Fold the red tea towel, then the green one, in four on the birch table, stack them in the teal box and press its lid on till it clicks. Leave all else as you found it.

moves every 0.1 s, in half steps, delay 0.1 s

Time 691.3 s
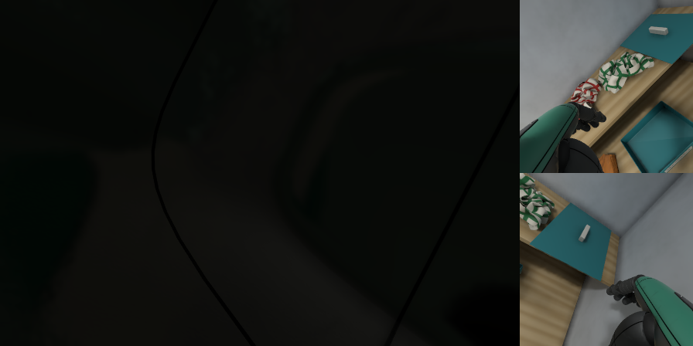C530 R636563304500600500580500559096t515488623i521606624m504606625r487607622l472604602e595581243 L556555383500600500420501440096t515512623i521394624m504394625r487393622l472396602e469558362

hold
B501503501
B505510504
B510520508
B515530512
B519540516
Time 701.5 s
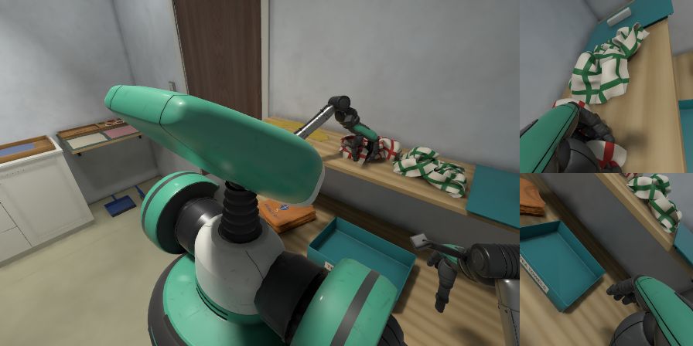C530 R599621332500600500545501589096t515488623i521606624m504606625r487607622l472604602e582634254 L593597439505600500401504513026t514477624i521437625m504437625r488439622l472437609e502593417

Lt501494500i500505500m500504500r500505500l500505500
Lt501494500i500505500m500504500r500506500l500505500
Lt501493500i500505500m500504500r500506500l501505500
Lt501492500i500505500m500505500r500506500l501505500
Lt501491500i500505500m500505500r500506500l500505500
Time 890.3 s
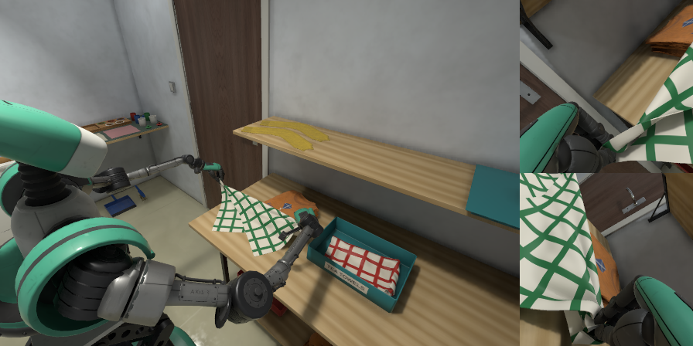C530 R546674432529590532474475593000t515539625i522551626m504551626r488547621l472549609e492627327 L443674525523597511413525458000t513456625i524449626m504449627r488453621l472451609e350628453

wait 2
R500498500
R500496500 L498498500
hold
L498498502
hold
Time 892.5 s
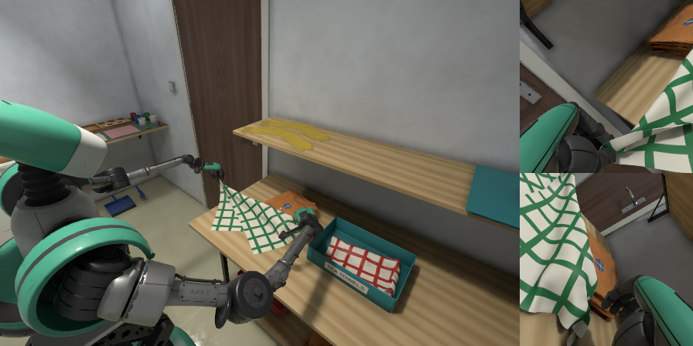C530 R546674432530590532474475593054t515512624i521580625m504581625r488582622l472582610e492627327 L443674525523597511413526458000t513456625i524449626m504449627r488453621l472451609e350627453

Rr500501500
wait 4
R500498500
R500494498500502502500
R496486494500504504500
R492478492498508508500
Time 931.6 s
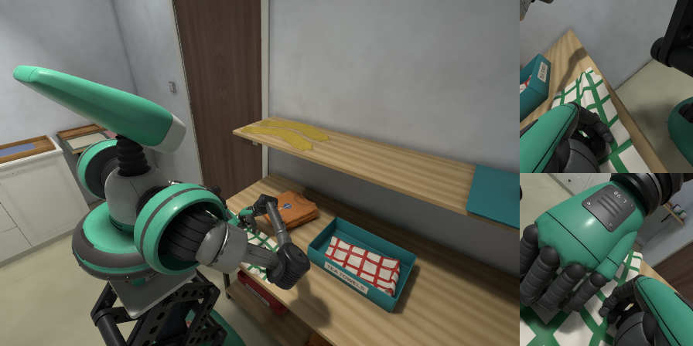C530 R484693451499600501421498561037t514511624i521564626m504563625r488559622l472561609e519637357 L466692433502600499430502572039t515490624i521434625m504436626r487440622l472436610e369639473

Ri500494499m500495500r500494500l500495500 Li500505500m500506500r500506500l501506500
R504514498i500494499m500495500r500494500l500495500 Li500505500m500506500r500506500l500506500
Ri500494500m500495500r500494500l500495500 Li501505500m500506500r500506500l500506500
Rm500495500r500494499l500495500 Li501505500m500506499r500506500l500506500
Ri500495500m500495500r500494499l500495500 Li500505500m500500499r500506500l500506500
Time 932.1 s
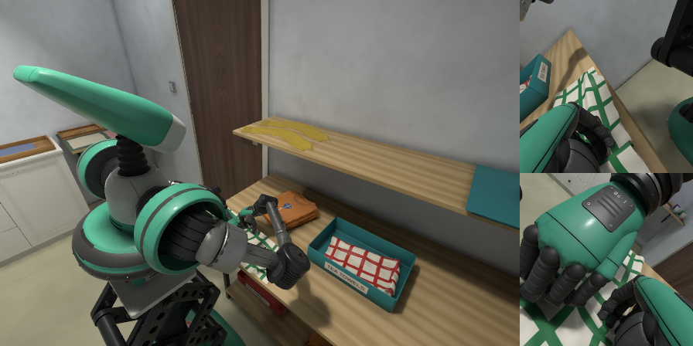C530 R484693451499600501421498561031t514511624i521558626m504556625r488551622l472553609e519637357 L466692433502600499430502572031t515489624i521442625m504444626r487449622l472445610e369639473

Ri500500499m500495500l500496500 Li500505500l500506499
Rm500495500r500498500 Lt500493500i500501500m501500500r500498499l500502499
Ri500502500m500495500 Lt501481498i500505498m501505499l500499500
Rm500495500 Lt503469494i499511495m501509497r500498500
Rt501519499i500495499m500499499r500502500l500502500 Lt504464490i499516493m500511496r500501500l500500501
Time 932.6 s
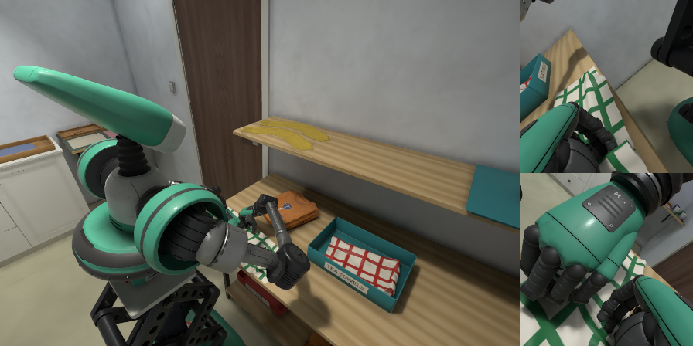C530 R484693451499600501421498561026t515512624i521557625m504548625r487547622l472549609e519637357 L466693433502600499430502571011t514474623i521448624m504448624r487449621l472449609e369639473

Rt502532494i499489496m500496497l500501500 Li499514494m500509497r501504500l500503500
Rt503541490i499485494m501494496r500501500 Lt503477492i499511496m500510497
Rt503533490i499486495m501492497r500499500l500498500 Lt504476492i498512496m501510498
Ri499487495m501491497 Lt504475491i498513495
Rt502524491i499486495 Lt504473490i498514494m501510497
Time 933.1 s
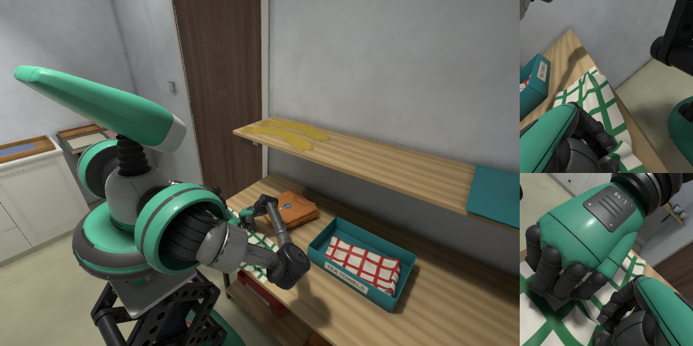C530 R484693451499600501421498561002t517532622i519551624m506547624r487548622l472549609e519637357 L466693433502600499430502572000t515469623i522455623m504453624r488452622l472451609e369639473

Rt502525490i500485494 Lt504472489
Rt501526490 Lt504471489i497514493
Rt501527490i501485494 Lt504470489
hold
Rt500528489
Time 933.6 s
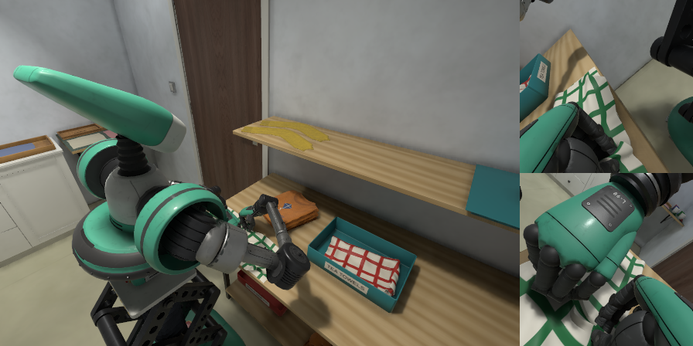C530 R484693451498600502421498561001t518531623i521549625m507546625r488547621l472548609e519637357 L465692433502600499430502572000t514469623i522455624m503454625r488453622l472451609e369639473

Ri498484493 Lt504470488
hold
R502508498 L498508502i497514493m502507496
R502500498t500528489 L496500504t504471489
R498484500i497486493 L494482506
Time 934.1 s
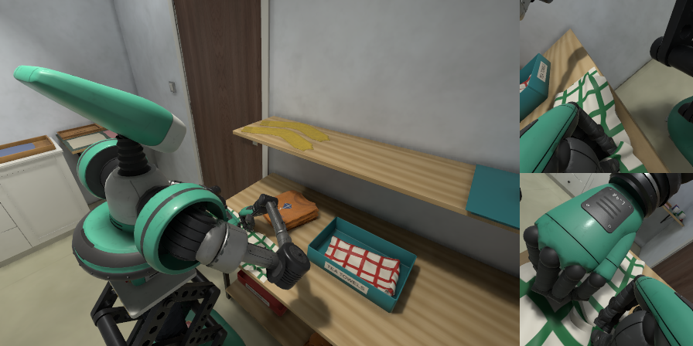C530 R484693451498600501421498561001t518531623i522548625m507546625r488547621l472548609e519637357 L465692433502600499430502572000t514469624i521454624m503454625r488453622l472451609e369639474

R496462504i497485493 L492462506
R492440508m498492496 L490442508
R488428510 L488432510
R482424516 L482426516
R474422524 L476422524
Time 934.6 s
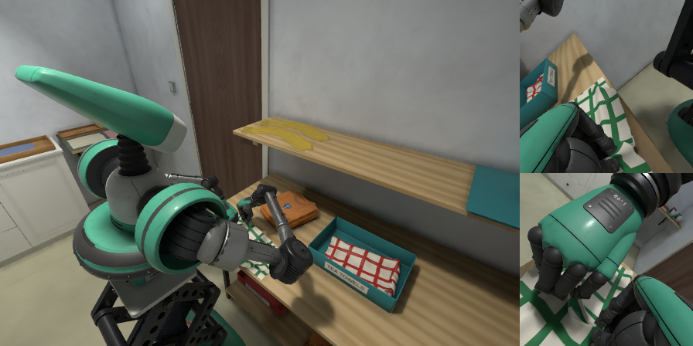C530 R481677454499600501421498561000t518532624i521548625m503546625r488547621l472548609e521633360 L462677436502600499430502572000t514468624i521454624m502454625r488453622l472451609e365633477

R464418534500498500500e503472550 L466422532500498500500
R457418541 L459420539
R451418545500496500500 L453418543498496502500
R447418547500496500500 L451416545498496502500i498514493
R447416547500496500500 L449418545500496502500
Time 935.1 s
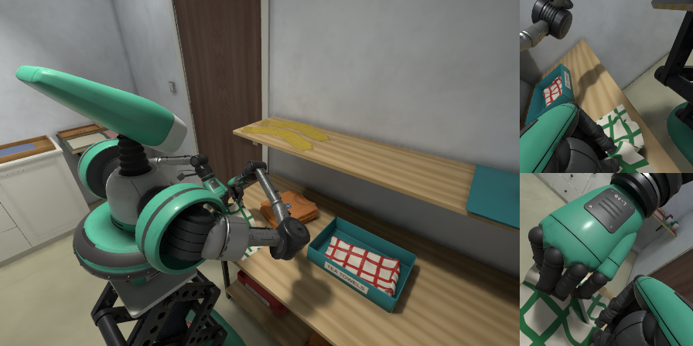C530 R470655465498600501419498559000t518532624i521548625m503546625r488547621l472548609e519626376 L451655447502600499428502570000t514468624i521454624m502454625r488453622l472451609e353619481

R449418547500496500500 L451418545
R451418545500496500500 L455420543500496502500
R455420541500496498500 L459420539498494500500
R462426536500494500500 L466426534498494500500
R468436530502494500500 L472436528500494502500
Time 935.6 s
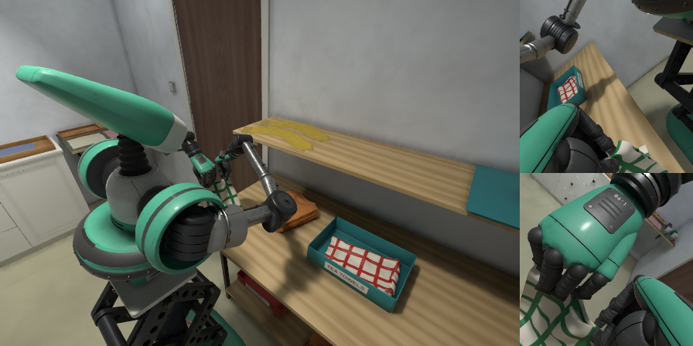C530 R457634476499600500417499555000t518532624i521548625m503546625r488547621l472548609e511614394 L439633457502600499425503566000t514468624i520454624m502454625r488453622l472451609e341604479

R478452522502496500500 L482452520500496502500
R488466514 L490468512
R494482506500498500500 L494482506
R496492502
hold
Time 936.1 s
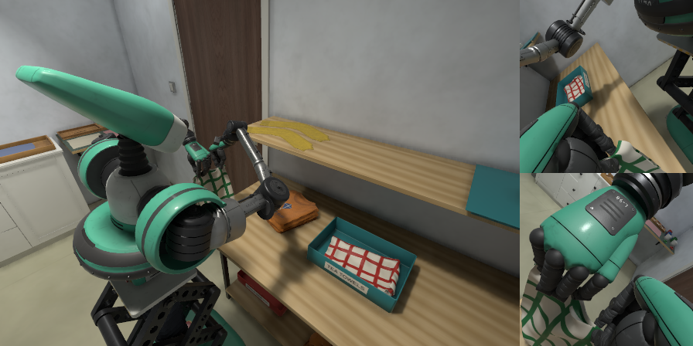C530 R453626480499600501415499553000t518532624i521548625m503546625r488547621l472548609e507609399 L436626461502600499424502565000t514468624i520454624m502454625r488453622l472451609e339600478

L500500500500498500500
hold
hold
hold
hold
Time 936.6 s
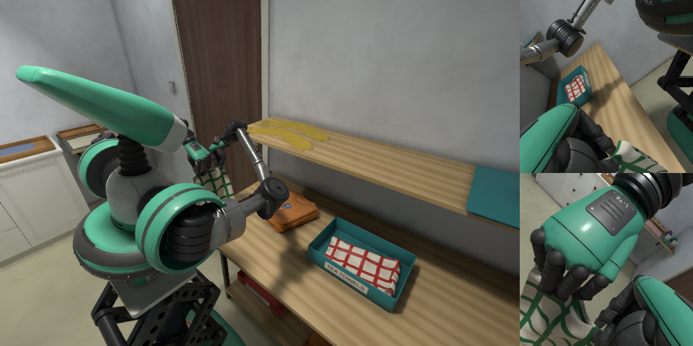C530 R453626480499600501415498553000t518532624i521548625m503546625r488547621l472548609e507609399 L436626461502600499424502564000t514468624i520454624m502454625r488453622l472451609e338600478

hold
hold
hold
hold
hold
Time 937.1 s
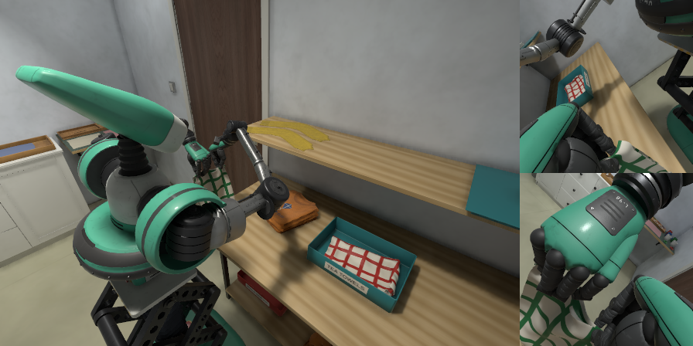C530 R453626480499600501415498553000t518532624i521548625m503546625r488547621l472548609e507609399 L436626461502600499424502564000t514468624i520454624m502454625r488453622l472451609e338600478

hold
hold
hold
hold
hold
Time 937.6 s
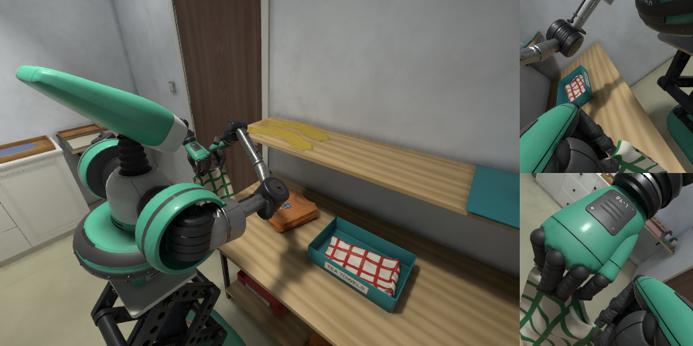C530 R453626480499600501415498553000t518532624i521548625m503546625r488547621l472548609e507609399 L436626461502600499424502564000t514468624i520454624m502454625r488453622l472451609e338600478

hold
hold
hold
hold
hold
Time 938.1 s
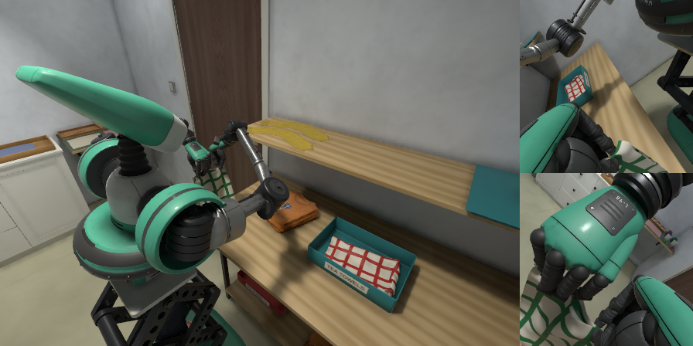C530 R453626480499600501415498553000t518532624i521548625m503546625r488547621l472548609e507609399 L436626461502600499424502564000t514468624i520454624m502454625r488453622l472451609e338600478

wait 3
R504506498 L502506496
R506514494 L506514494e504500502
R510524490e512510484 L510524490e506504502
R514532486 L514534486e506512502
R520540480 L520540480e516520506
R526546474 L526542474e526530510
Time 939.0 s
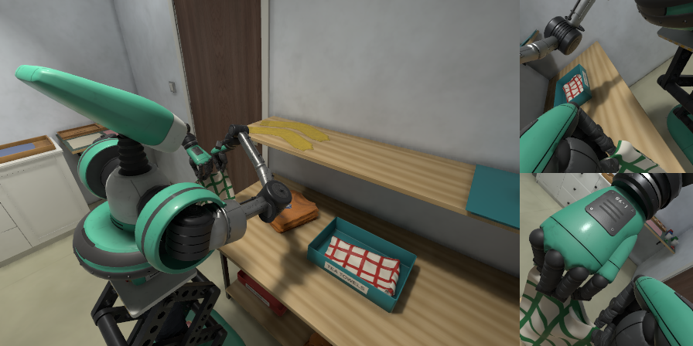C530 R456632478499600501415498553000t518532624i521548625m503545625r488547621l472548609e511613394 L439632458502600499424502564000t514468624i520454624m502454625r488453622l472451609e341603479

R536536468 L536536468e538538514
R544526463 L545528461e550544517
R553518455 L551518451e566544519
R559514447 L557512445e576544519
R561512445500498500500 L561510445
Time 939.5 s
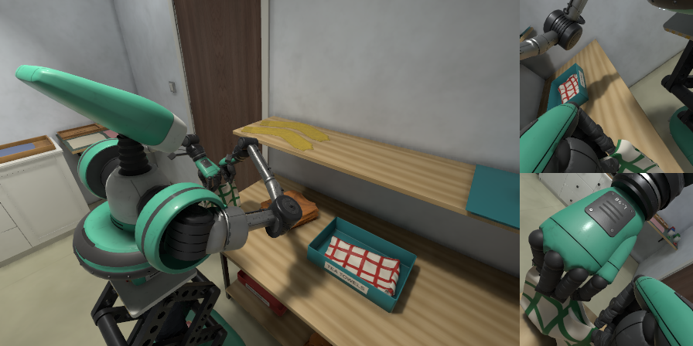C530 R467640468499600501415498553000t518532624i521548625m503545625r488547621l472548609e519619381 L450640448501600499424502564000t514468624i520454624m502454625r488453622l472451609e356615483

R561514445 L561512445502498500500
R561518445498498500500 L561518445
R561522445 L561524445
R559528447 L559528445500498498500
R557534449 L557532447
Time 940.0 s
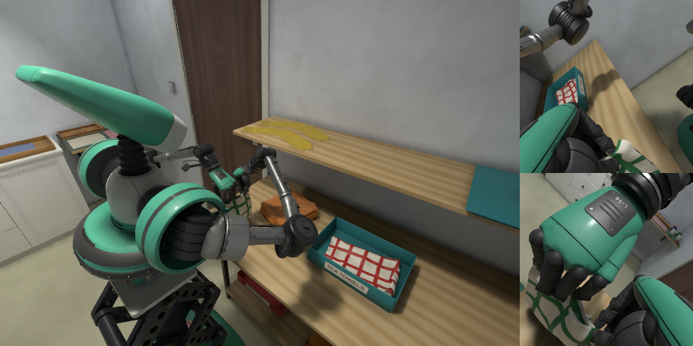C530 R484645453499600501415498552000t518532624i521548625m503545625r488547621l472548609e526623363 L467645433501600499423501564000t514468624i520454624m502454625r488453622l472451609e379624484

R555540451500498500500 L555538449
R555542451 L555544451
R553548453e507500440 L553550453
R551550455 L551552453500498500500
R549554457498498500500 L549554455
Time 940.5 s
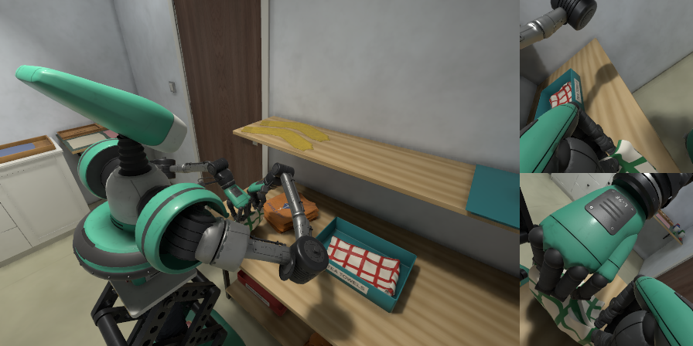C530 R498657439499600502414498552000t518532624i521548625m503546625r488547621l472548609e528624346 L482657419501600499423501563000t514468624i520454624m502454625r488453622l472451609e395632477

R547556459 L547556457
R547556461 L545558461
R545556461 L542558463
R543556461 L540558463
R540552463 L540556463
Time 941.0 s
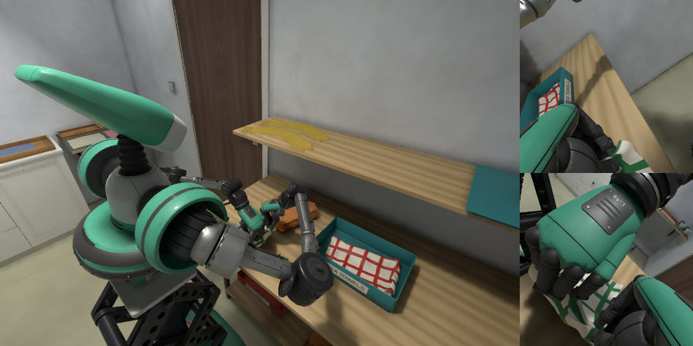C530 R511672428499600501414498551000t518532624i521548625m503545625r488547621l472548609e527625335 L494672408501600499422501563000t514468624i520454624m502454625r488453622l472451609e407638468

R540546465 L540550465
R540542465500500500500 L538544466
R538538466 L536540466
R536534468 L534536468
R532530470 L532530472
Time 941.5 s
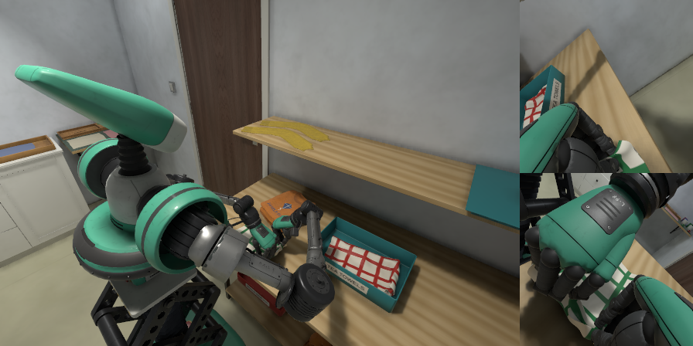C530 R522684418498600501414498551000t518532624i521548625m503545625r488547621l472548609e526626328 L505684398501600499422501563000t514468624i520454624m502454625r488453622l472451609e416642458

R528524474 L528526476
R520518482 L518520484
R512512490 L510514490
R506506496 L506506496
R502500498 L502502500
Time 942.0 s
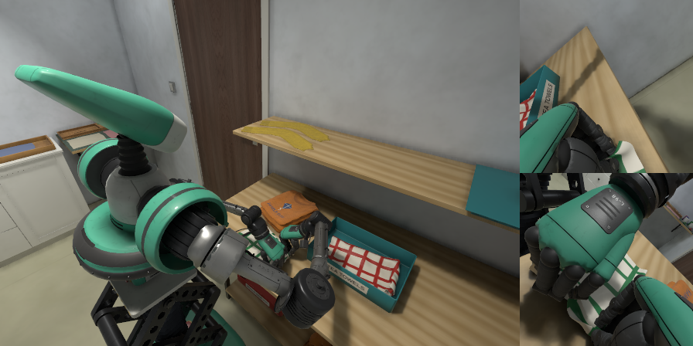C530 R527689413499600501414498551000t518532624i521548625m503545625r488547621l472548609e525626327 L510689393501600499422501563000t514468624i520454624m502454625r488452622l472451609e420642453

hold
hold
Rt500526490i498485493m502494496l500501500 Lt504473490m502507496l500499500
Rt499518494i499494497m501501498r499507501l498506501 Lt503482494i500505497m501500498r499493501l498494501
Rt497500500i500512501m500516501r499519502l498517501 Lt501499500i501486502m501485501r498483501l498484501
Rt497488501i500524501m500525501r500521501l499523501 Lt501512501i501474501m500478501r499479501l500477501
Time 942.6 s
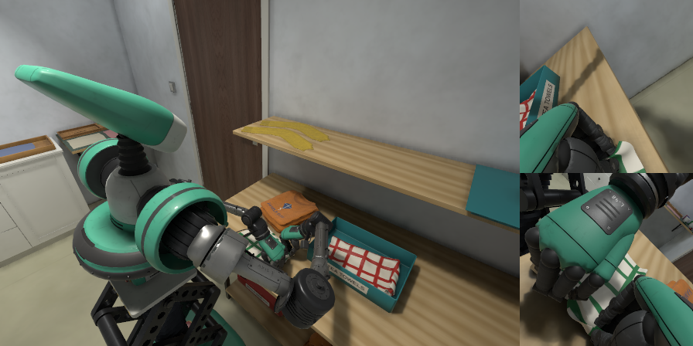C530 R527689413499600501414498551001t518533623i521550625m503548625r487551622l471552610e525626326 L511689393501600499422501563000t514467624i521452625m502451625r487449622l471448610e420643453

Rt497484501i500524500m500526501r500519499l502520499 Lt501516501i500477501m501480501r501484499l502478499
Rt499487501m501515500r501511499l502512499 Li500484499m502487499
Ri500506499r501507499l502506499 Lt500505500i500493500m501492500r501493499
Rt500499500 Li500497500
Lm500498500
